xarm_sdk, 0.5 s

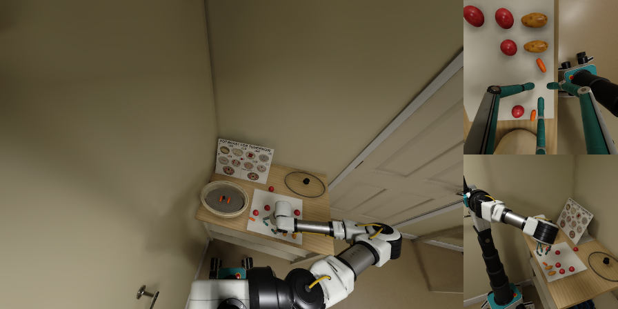R 333 -253 86, 0 2 -100, -68 74 1, 31, tips 0 -22 200, 19 11 200, -19 11 200. Base. Camera 48 -10 1195, 61 0 -79, 0 -100 -1
arm.set_servo_cartesian([333.2, -252.8, 86.4, 179.3, 0.8, -137.3])
arm.set_gripper_position(152)
arm.move_thumb(0.0, -22.3, 199.9)
arm.move_index(18.7, 11.0, 199.5)
arm.move_middle(-19.0, 11.4, 199.6)
base.move(0.0, 0.0, 0.0)

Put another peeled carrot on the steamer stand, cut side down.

arm.set_servo_cartesian([320.5, -299.2, 45.3, 180.1, 0.0, -137.4])
arm.move_index(19.0, 11.1, 199.6)
arm.move_middle(-19.1, 11.6, 199.6)
